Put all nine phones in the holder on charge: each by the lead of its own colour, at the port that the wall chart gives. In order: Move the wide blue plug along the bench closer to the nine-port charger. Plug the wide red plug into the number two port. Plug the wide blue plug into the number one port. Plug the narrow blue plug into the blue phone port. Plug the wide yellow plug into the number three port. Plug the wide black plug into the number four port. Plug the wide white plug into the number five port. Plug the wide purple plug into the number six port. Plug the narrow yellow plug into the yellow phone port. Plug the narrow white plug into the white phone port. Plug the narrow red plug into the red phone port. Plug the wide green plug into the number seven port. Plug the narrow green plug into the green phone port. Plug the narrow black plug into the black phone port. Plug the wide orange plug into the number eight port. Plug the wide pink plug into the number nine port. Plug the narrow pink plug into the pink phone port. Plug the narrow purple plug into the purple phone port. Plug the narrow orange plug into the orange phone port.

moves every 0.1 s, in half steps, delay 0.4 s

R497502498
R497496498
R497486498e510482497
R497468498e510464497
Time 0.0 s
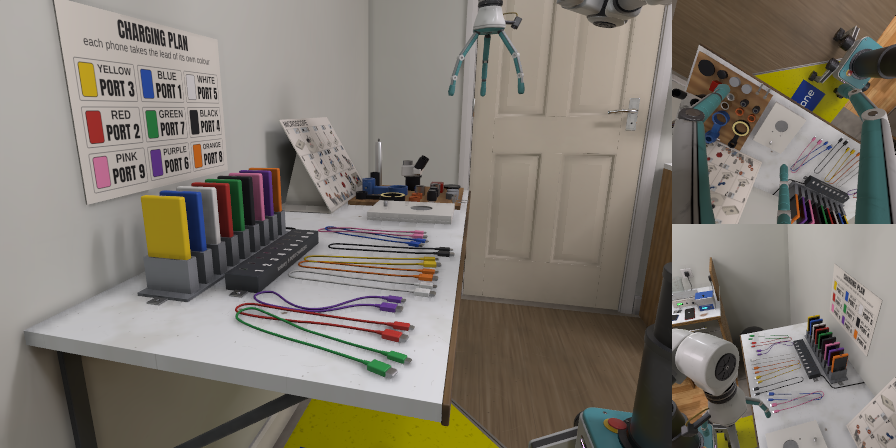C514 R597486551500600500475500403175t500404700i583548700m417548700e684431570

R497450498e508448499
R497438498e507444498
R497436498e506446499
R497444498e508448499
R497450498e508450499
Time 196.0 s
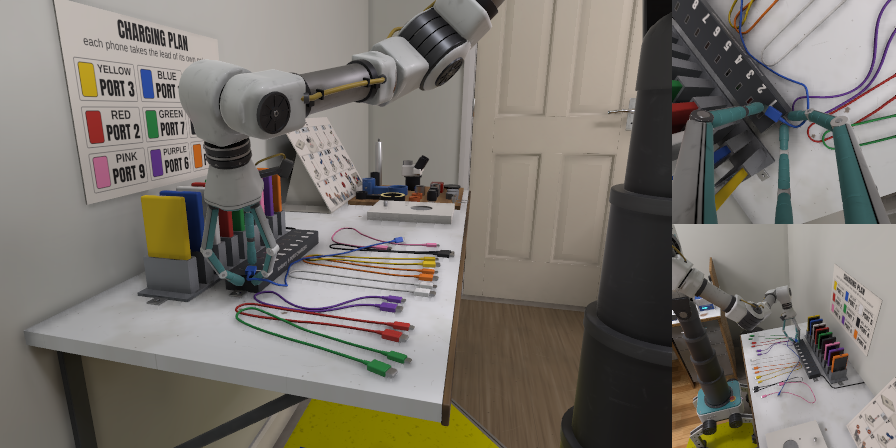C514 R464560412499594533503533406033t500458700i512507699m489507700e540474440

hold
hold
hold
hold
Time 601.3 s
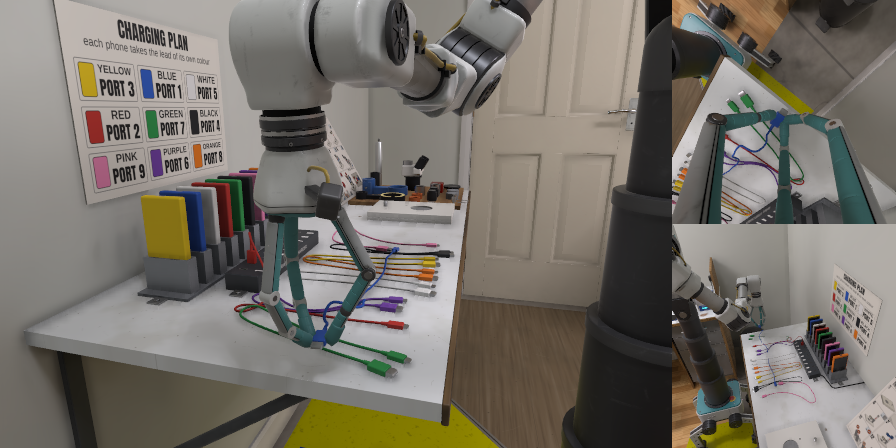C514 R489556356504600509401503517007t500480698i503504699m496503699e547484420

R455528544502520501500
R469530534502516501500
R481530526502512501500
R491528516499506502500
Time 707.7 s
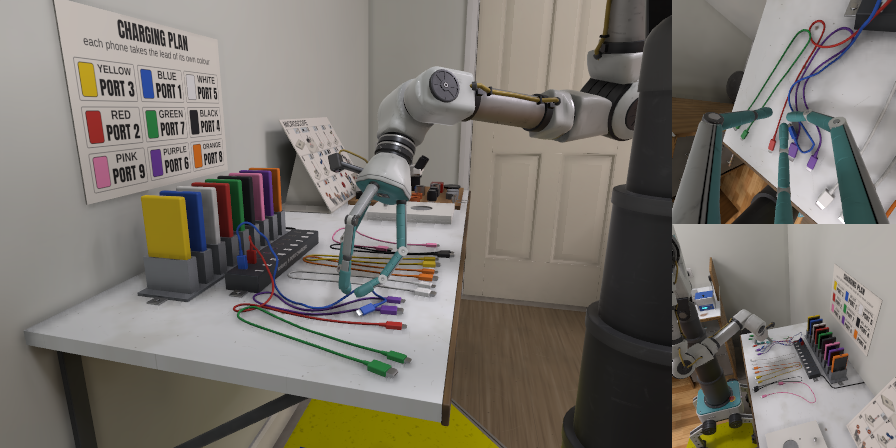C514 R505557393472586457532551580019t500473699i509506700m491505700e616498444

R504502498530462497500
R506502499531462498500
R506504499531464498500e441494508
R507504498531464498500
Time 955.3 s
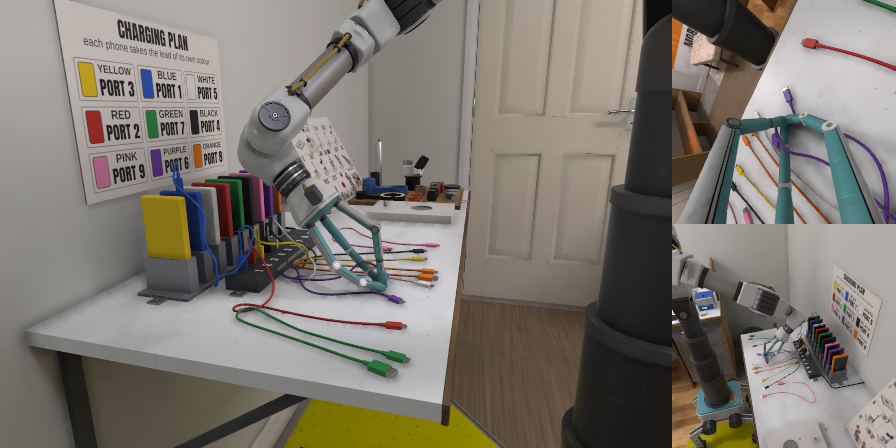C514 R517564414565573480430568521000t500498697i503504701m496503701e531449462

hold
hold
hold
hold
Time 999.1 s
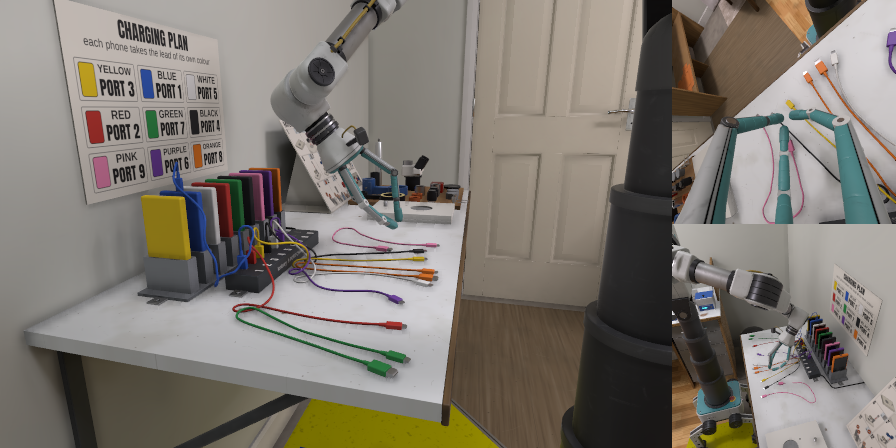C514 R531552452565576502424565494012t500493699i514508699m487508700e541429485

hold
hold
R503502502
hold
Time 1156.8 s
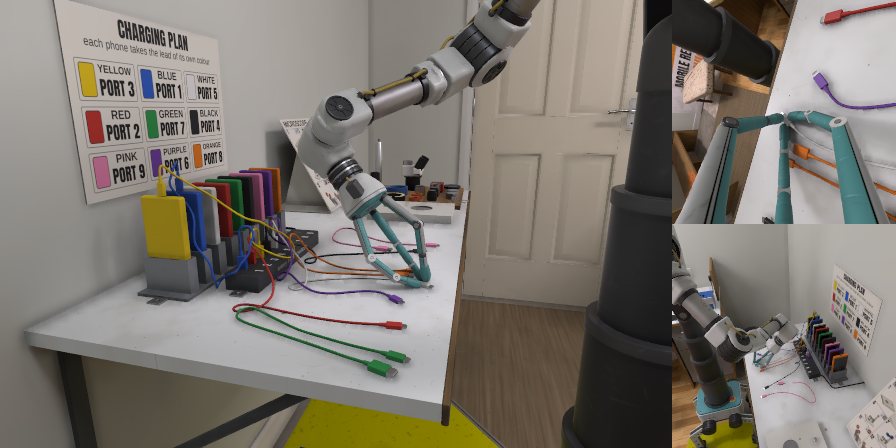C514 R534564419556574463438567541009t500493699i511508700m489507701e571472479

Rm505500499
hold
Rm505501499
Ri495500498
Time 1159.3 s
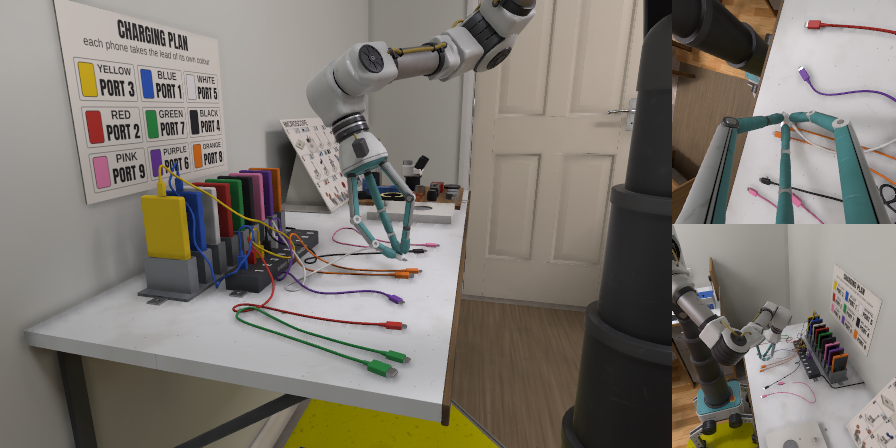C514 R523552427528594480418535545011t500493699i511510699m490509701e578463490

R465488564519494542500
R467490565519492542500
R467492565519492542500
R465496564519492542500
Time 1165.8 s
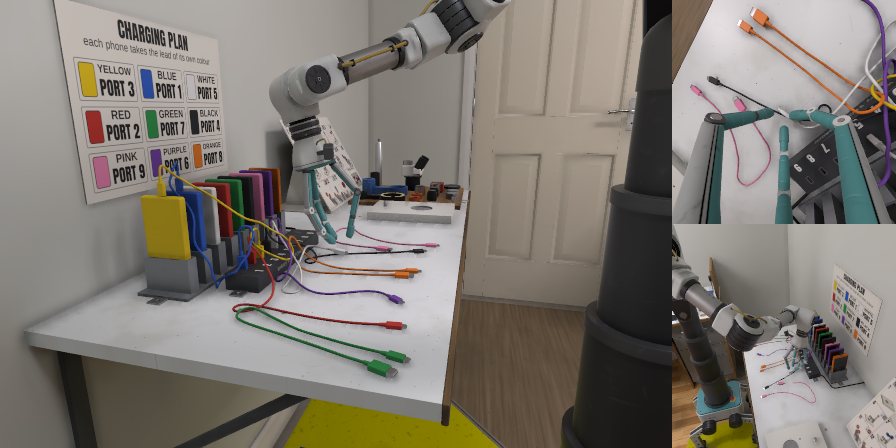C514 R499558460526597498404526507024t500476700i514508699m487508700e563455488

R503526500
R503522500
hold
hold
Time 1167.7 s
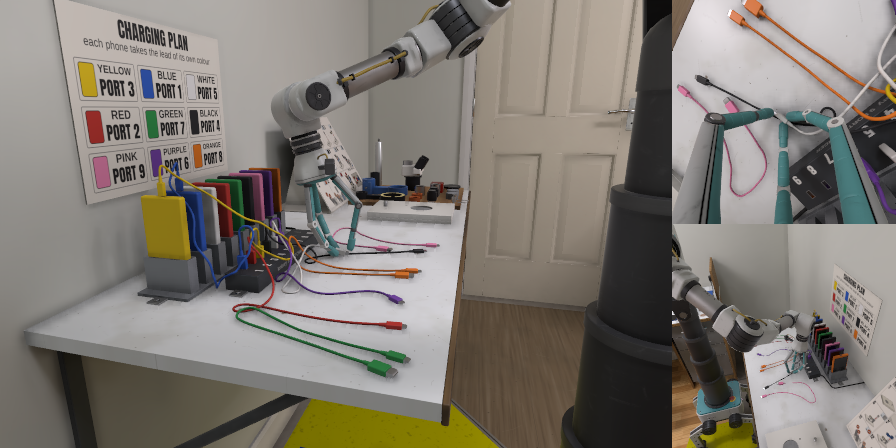C514 R499565460526597498404526507016t500476700i509504700m492503701e562458486

Ri489501497
hold
hold
R502498501
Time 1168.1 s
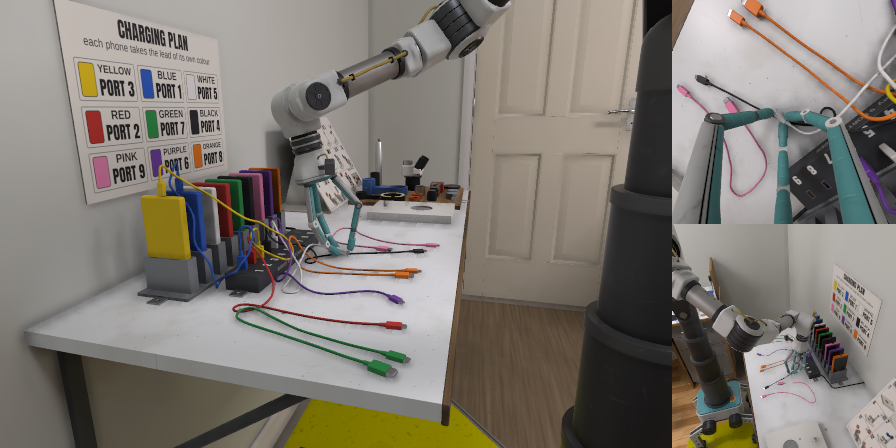C514 R499565460526597498404526507014t500476700i508503700m492503700e562458486

R503496500
R504490501
R507488500
R510486500
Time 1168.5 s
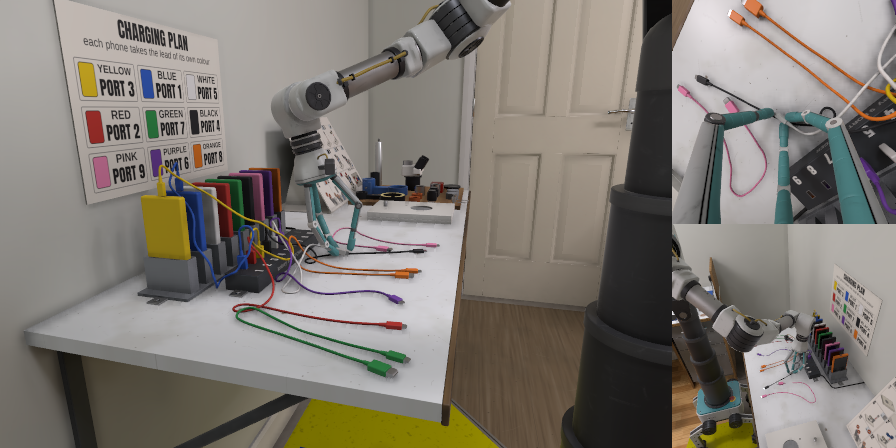C514 R499565460526597498404526507015t500476700i508504701m492504701e562458486

R513486500
R514484501e498488509
R513486500
R510490500
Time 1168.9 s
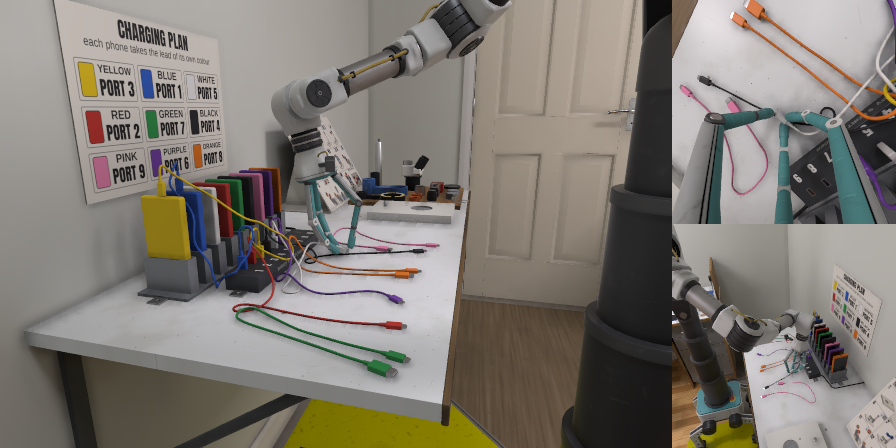C514 R499563460526597498404526507015t500476700i508504701m492504701e563457487

hold
hold
hold
Rt500503501
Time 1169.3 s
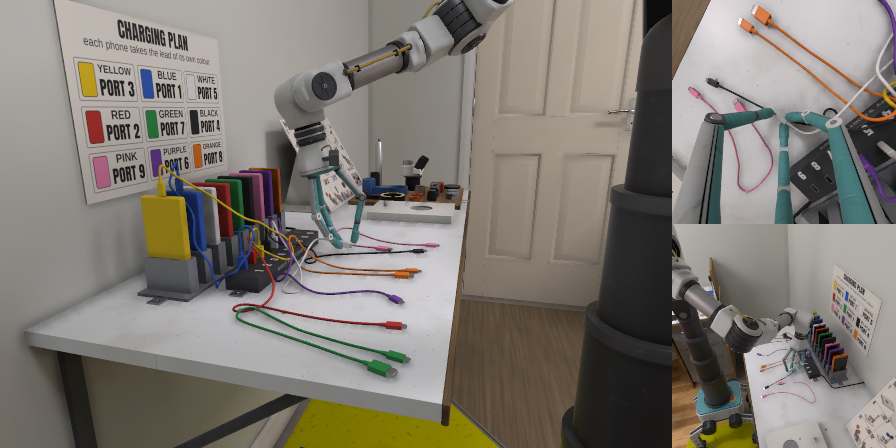C514 R501560459526597498404526507015t500476700i508504701m492504701e565455489

hold
Rt500503501
Rt500505500
Rt500506500
Rt500506500
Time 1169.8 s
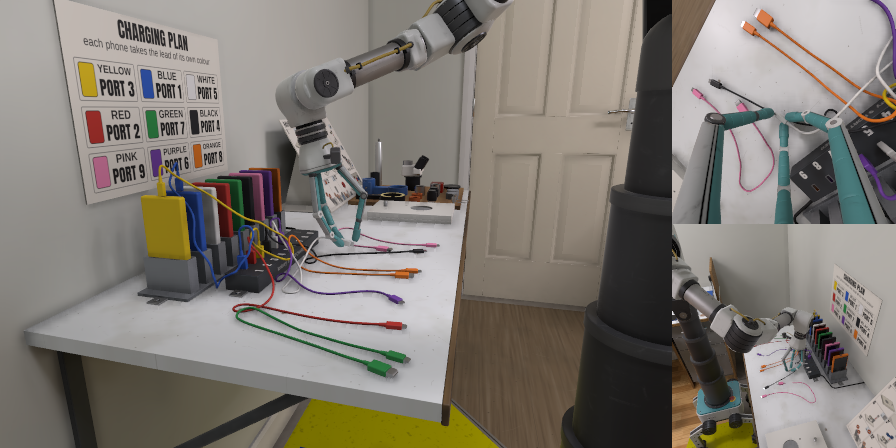C514 R502560459526597498404526507013t500478700i508504701m492504701e565455489

Rt500506500
hold
hold
hold
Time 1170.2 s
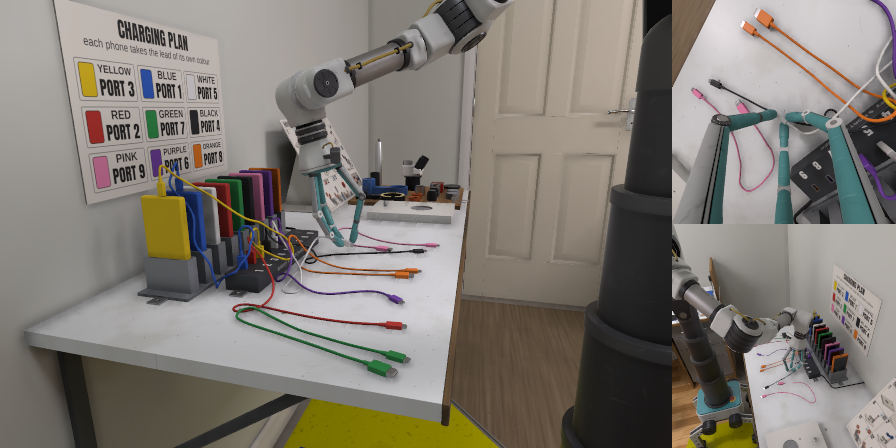C514 R502560459526597498404526507010t500484701i508505701m492505701e565455489

R516502492498502489500
R530504483498506479500
R542504474497508470500
R544506471497508468500
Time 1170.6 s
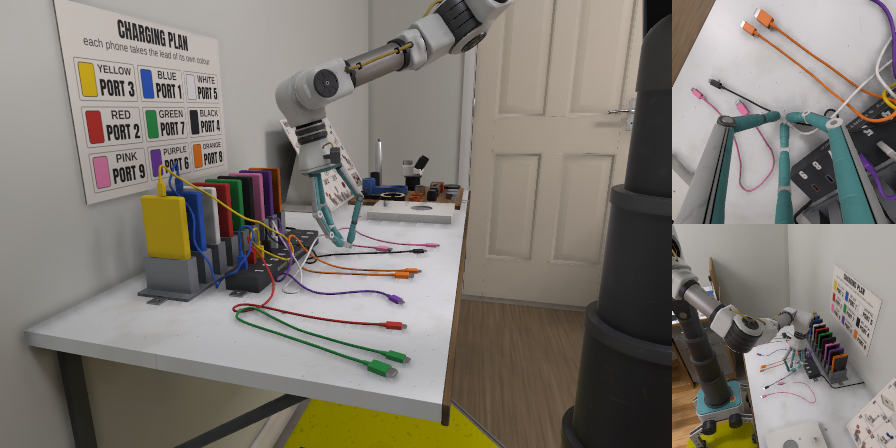C514 R502560459526597498404526507008t500487701i508505701m492506701e565455489

R544508475497508470500
R540512477498508473500
R538516483498506479500
R534520485498504483500
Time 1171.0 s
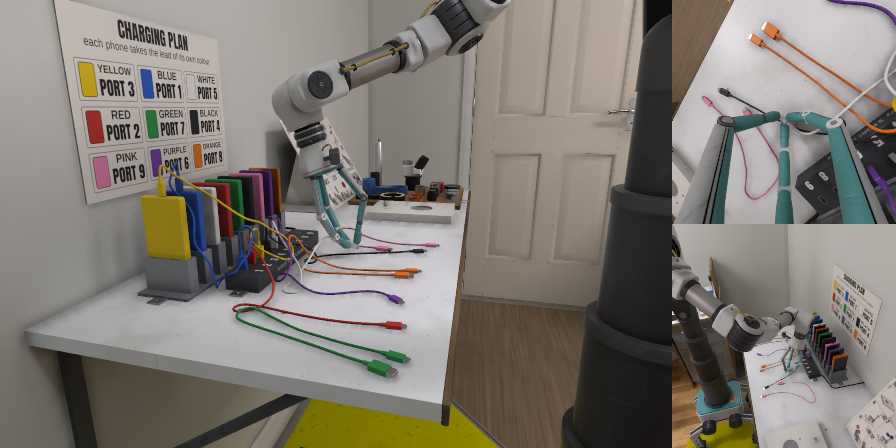C514 R508560456539592495409540510008t500487701i508505701m492506701e561457486

R524520491498502489500
R514520495
R507514498
hold
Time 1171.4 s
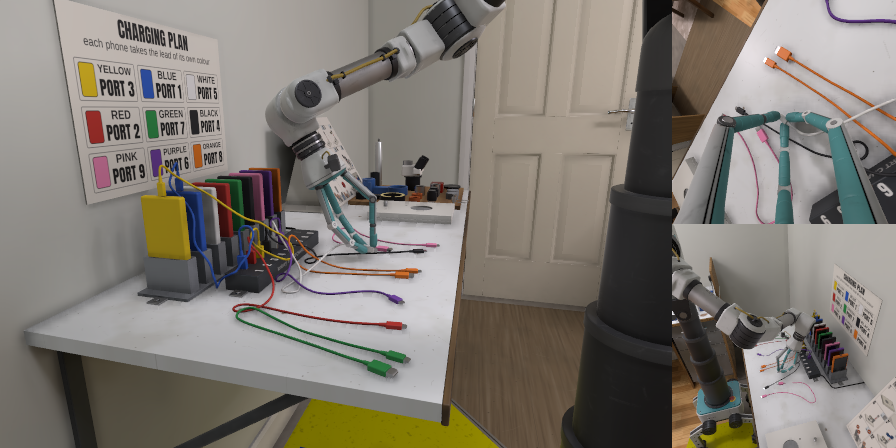C514 R514561452551586492415551513008t500487701i508505701m492506701e558459482

hold
hold
R503504502
hold
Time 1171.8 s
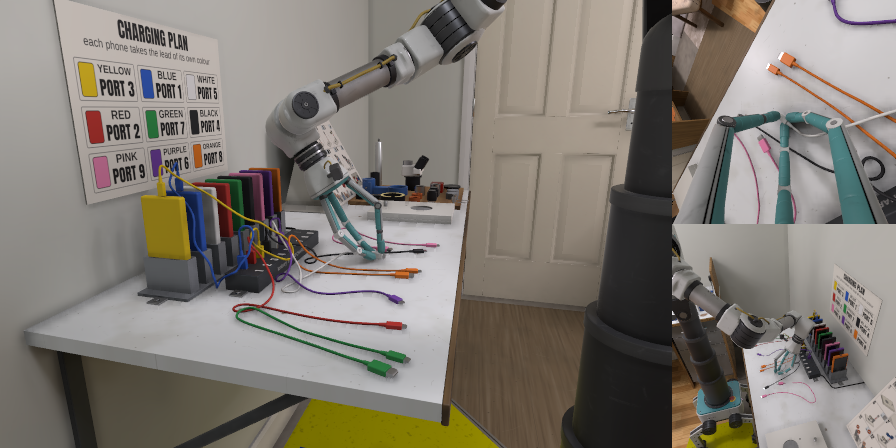C514 R517564451554584492417555513008t500487701i508505701m492506701e558461480

hold
hold
Rt500497499i504502500m496502500
Ri503502499m497502499
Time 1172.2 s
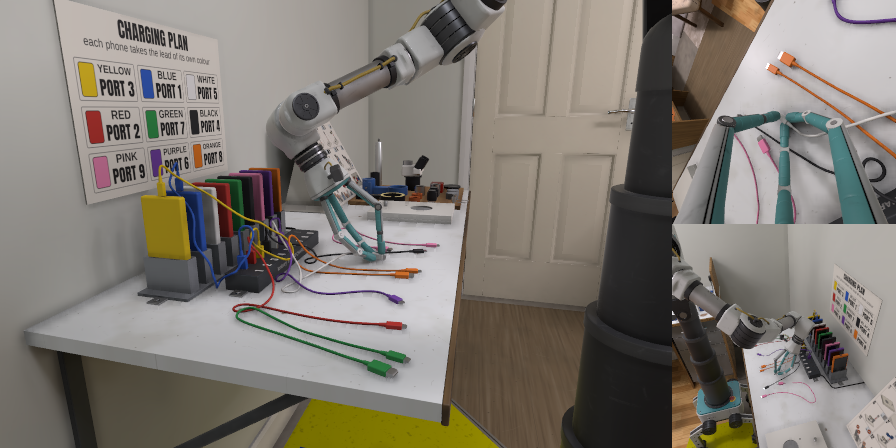C514 R517564451554584492417555513008t500487701i508505701m492506701e558461480

Rt500497499i503502499m497502499
Rt500494500i505503500m495503500
Rt500494500i504502500m496502500
Rt500495500i503501500
R502502501m497501500
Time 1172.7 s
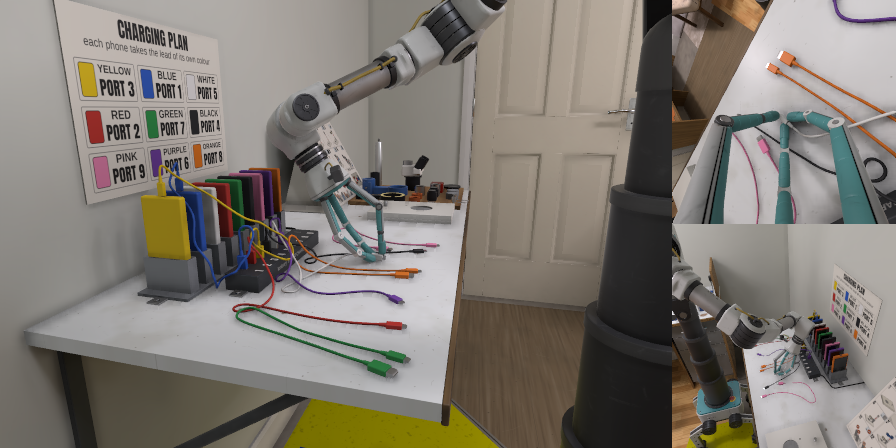C514 R517564451554584492417554513015t500484700i510507700m489507700e558461480

Rm499500500
hold
hold
R503490500t500502499i500500499m501500499
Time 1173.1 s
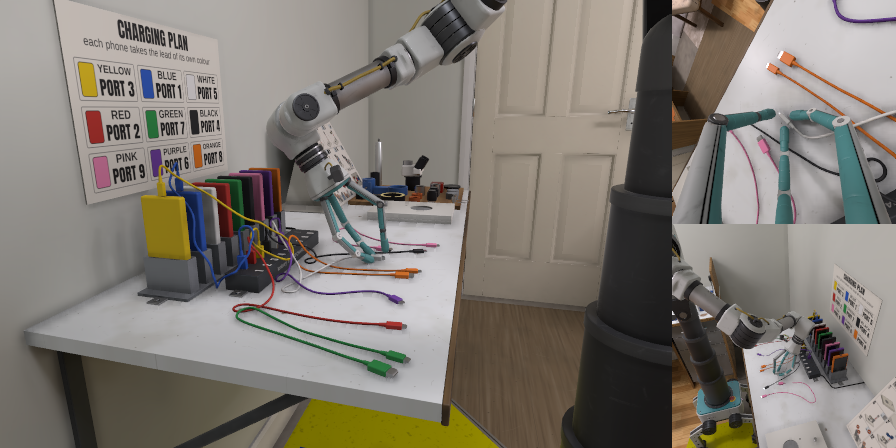C514 R517564451554584492417555513025t500477700i515509700m485509700e558461480

R503480500500502500500t500506499i494497498m506497498
R502474501507512500500t500510497i489493495m512493495
R503478502516524499500t500513496i484490494m516490494
R502486501523532500500t500498501i505503502m495503502
R502490501526536499500t500494503i510507504m490507504
R503494500527538500500
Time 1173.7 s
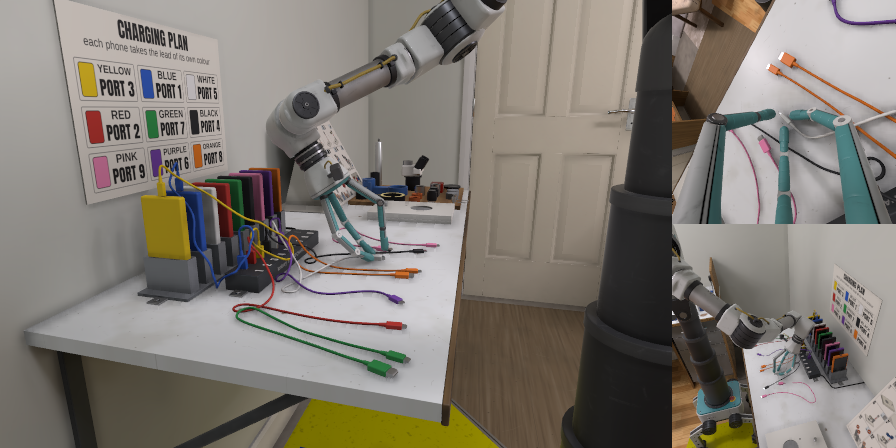C514 R517562451554584491417554513017t500482699i511507698m489507698e558460482

R502496501527538500500m496502501e496496502
R502496501527538500500
R502496501527538500500
R502498501527540500500
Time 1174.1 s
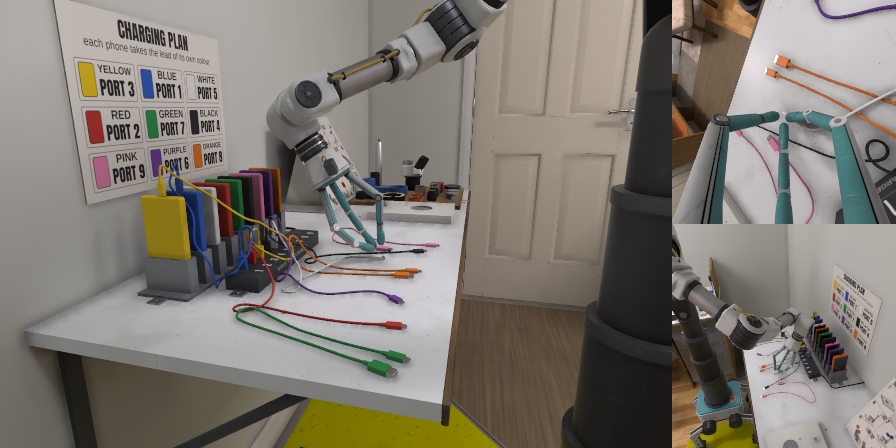C514 R517560451553585493422551535018t500483699i513508699m487508699e560459483

R501498498527538500500
R501500498527538500500
R501500498527538500500
R502500501526538502500
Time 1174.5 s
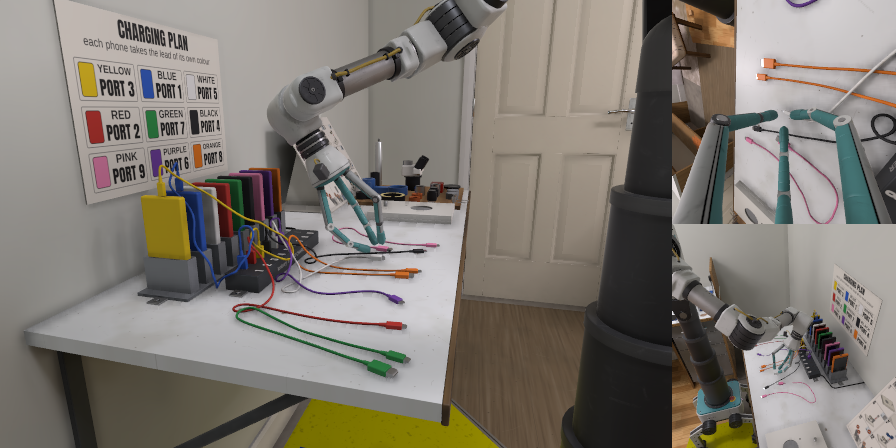C514 R516559451551586495435542563022t500482699i515509699m485508700e560459484

R502500501526538502500
R502502501527538500500
R502504501527538500500
R503504500526538499500
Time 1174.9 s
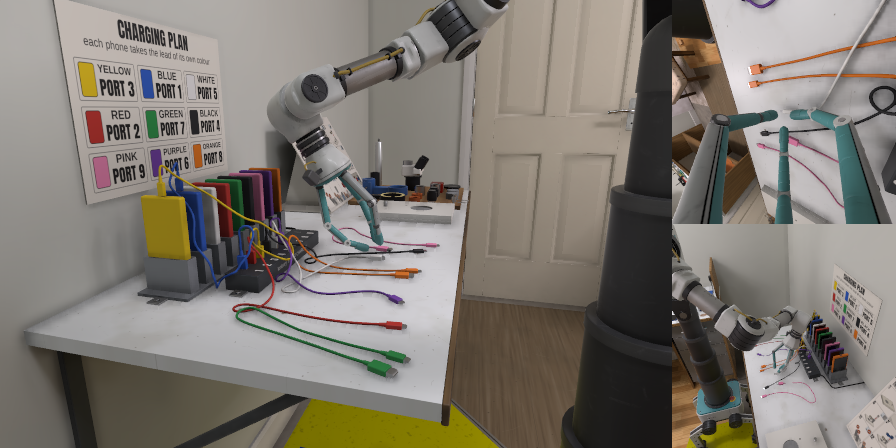C514 R516558451550587498452530582022t500482699i515509699m485508700e561460483

R503504500527538500500
R503504500527538500500e490502490
R503506500524536501500
R503504500517526500500
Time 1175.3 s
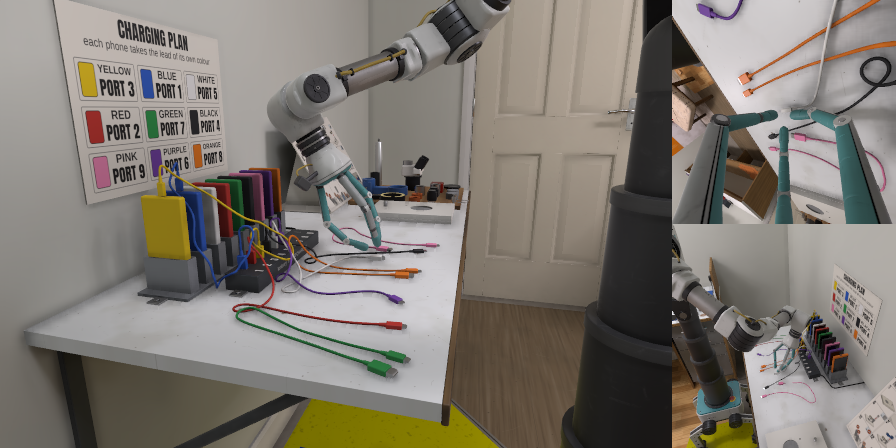C514 R516559451550587500469517594022t500482699i515509699m485508700e561461483

hold
hold
hold
hold
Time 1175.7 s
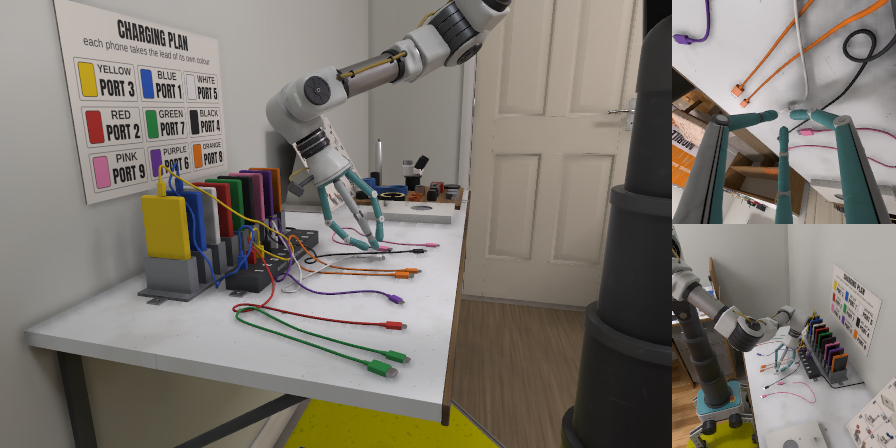C514 R516559451550587502493501600022t500482699i515509699m485508700e560462482

Rt500495500i497498501m504498501
hold
Rt500497500i496498500m504497500
Ri495497499m506497499
Ri494497499m505497499
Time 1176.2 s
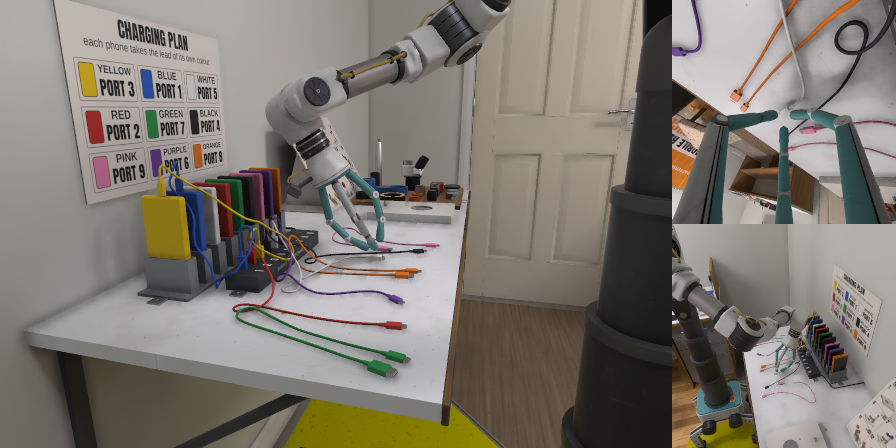C514 R516559451550587503495500600022t500481699i514508700m486508700e560462482

hold
Ri497498500
Ri499499500
hold
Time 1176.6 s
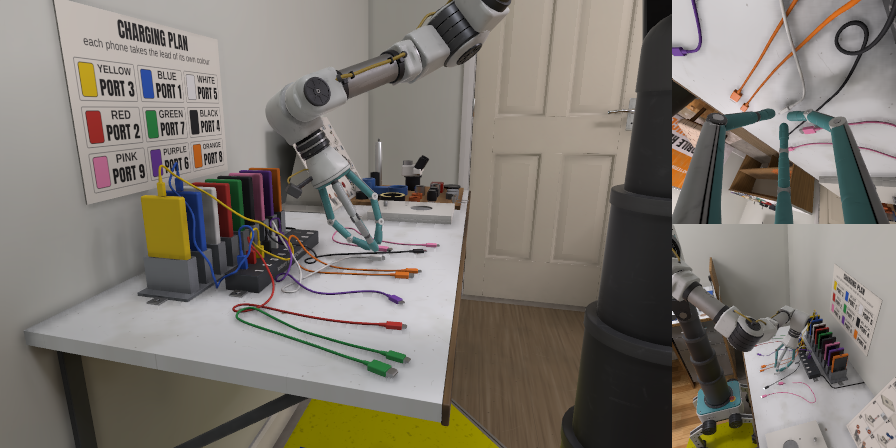C514 R516559451550587503495500600013t500478699i507504699m493504700e560462482

hold
R504506508501516506500
R506510512500530510500
R510514517500542513500
R510514517500542513500
R509520512500530510500
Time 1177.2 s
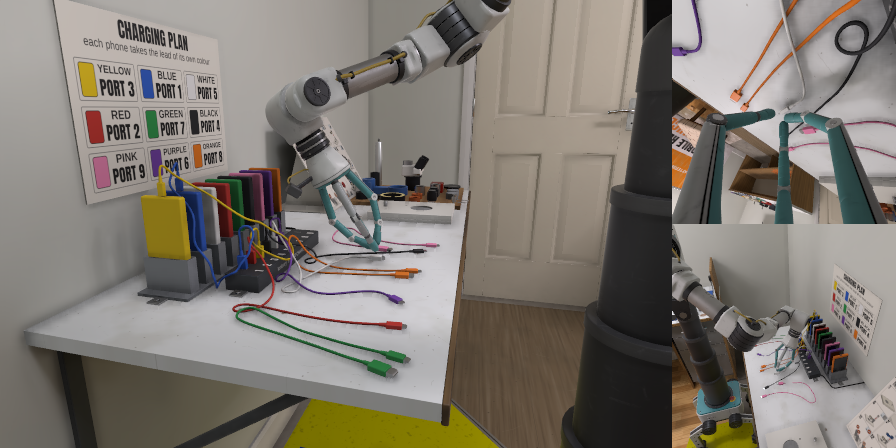C514 R516560451549587501499500600011t500478699i506503700m494503699e561462482

R504524505501518506500
R503526500
R501520496
hold
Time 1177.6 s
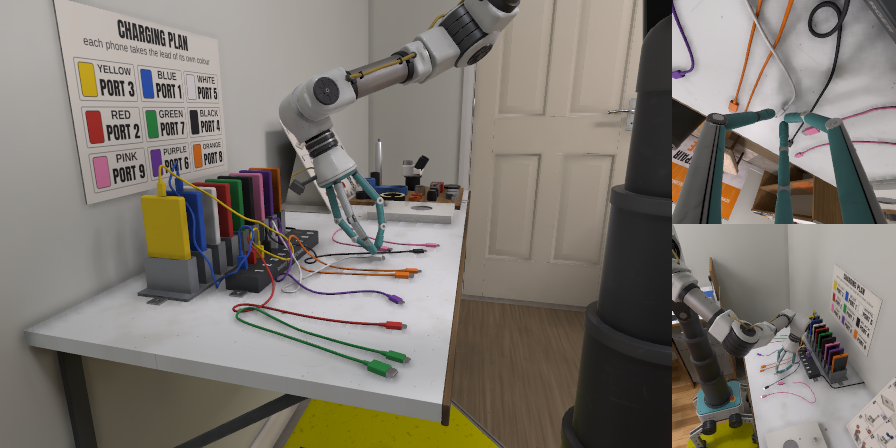C514 R517562453542590491520500598011t500478699i506503700m494503699e568462486

R501506498
hold
Rm501500500
hold
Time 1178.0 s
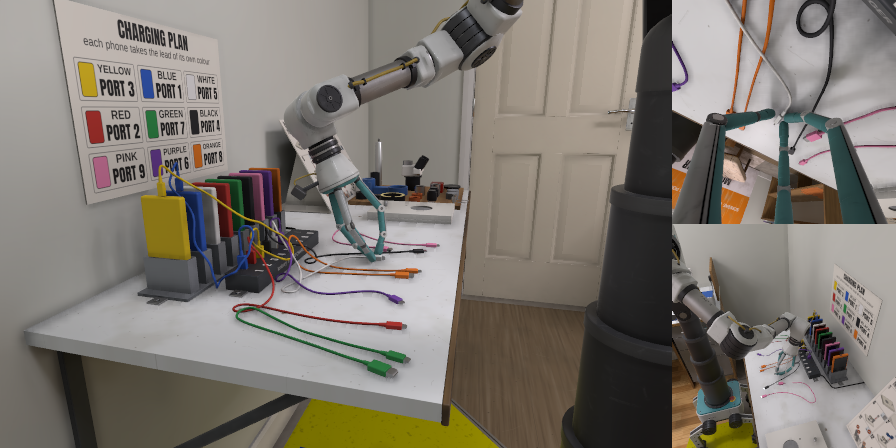C514 R517565453542590490522500597011t500478699i506503699m494503699e568463485

Rt500503501m504498498
Ri496497498
Rt500504501i495496497
Rt500506500i496497498
Rt500506499i498499499
R503502502t500507499i498500499
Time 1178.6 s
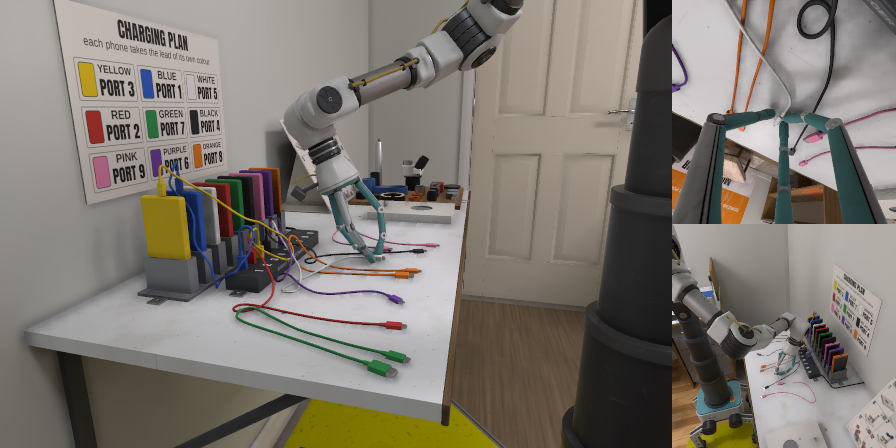C514 R516565453542590491522500597009t500480700i505503699m495503699e568463485

Rt500507498i498500499
Rt500506499
hold
Rm503497499
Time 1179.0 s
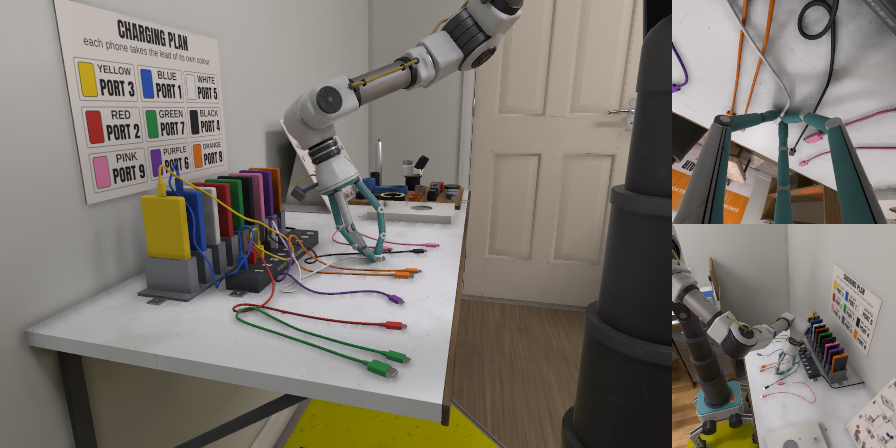C514 R516565452542590490522500597005t500485700i505502698m495502699e568463485

Rm505495498
Rm506494497
Rm507493497
Rm507493496
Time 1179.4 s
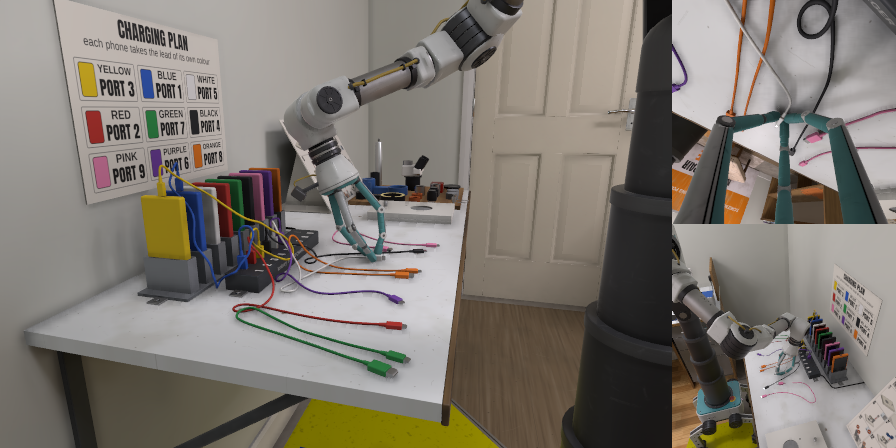C514 R517565453542590490522500597004t500487700i505504699m495504699e568463485

Rm507493496
R502498501
R502494501
R502486501
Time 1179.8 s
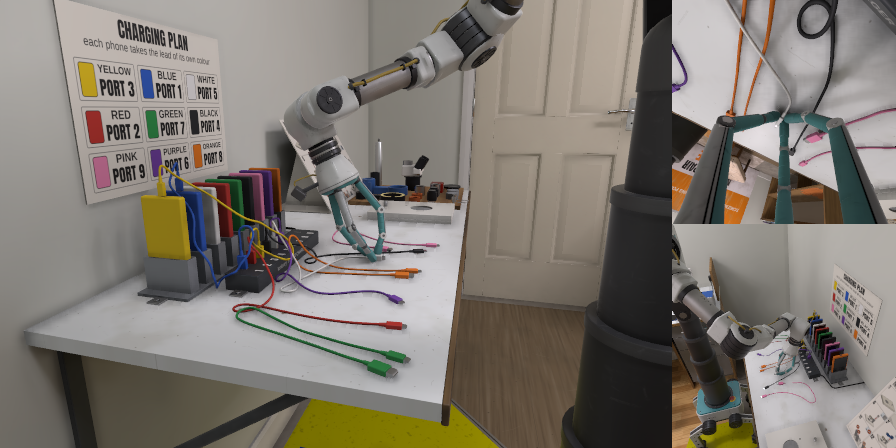C514 R517565453542590491522500597004t500487701i506503699m496503698e568463485

R503482500
R504476501
R504476501
hold
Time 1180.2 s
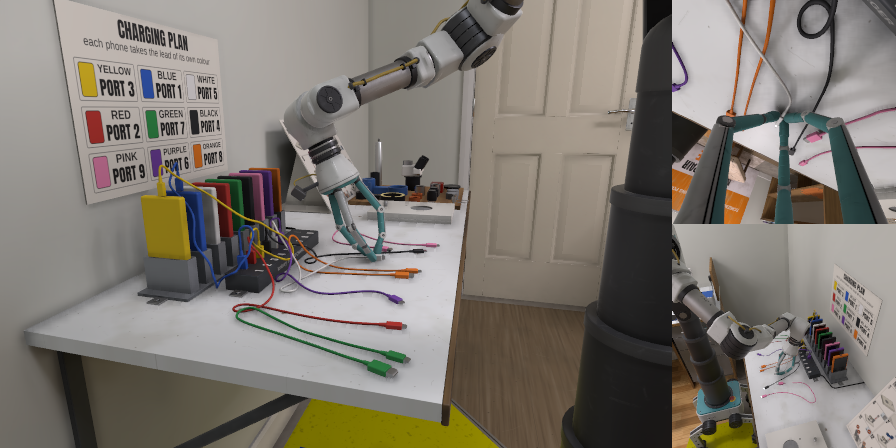C514 R516564453542590491522500597004t500487701i506503699m496502698e569463485

R502492501
hold
hold
hold
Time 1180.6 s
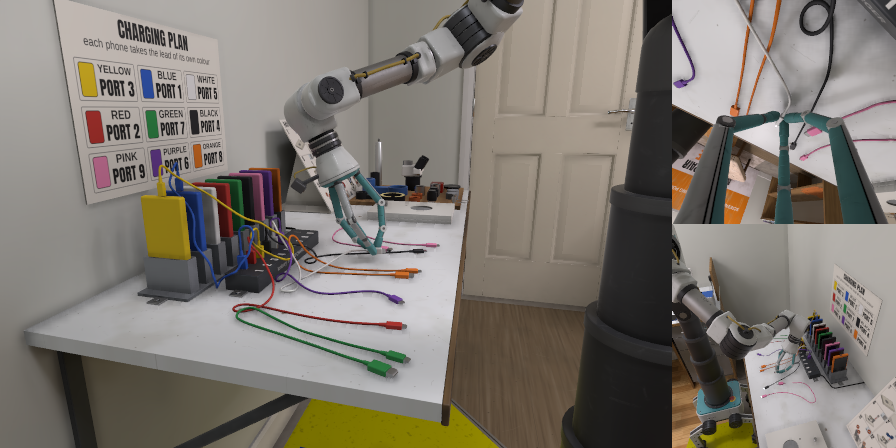C514 R517561453541591491522500597004t500487701i506503699m496502698e569462487

R503512500
R503520500
R503526500
R502526501
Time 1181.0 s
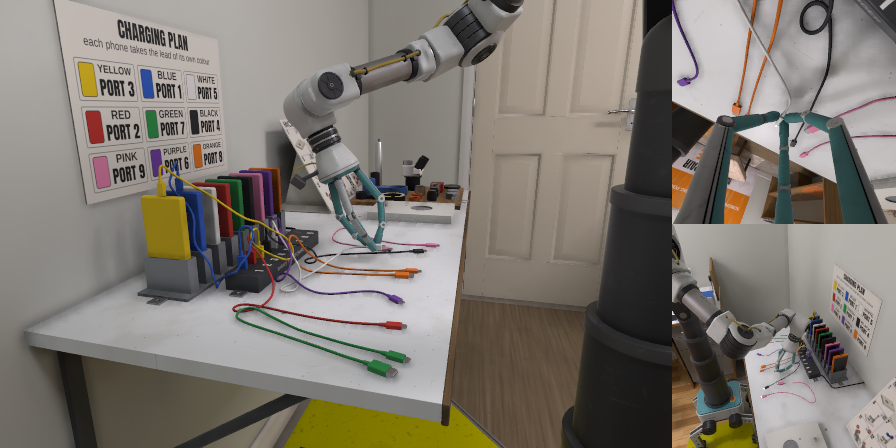C514 R517560453542590491522500597004t500487701i506503699m496502698e569461487

R502522501
R503518502
R503510502500500503500
hold
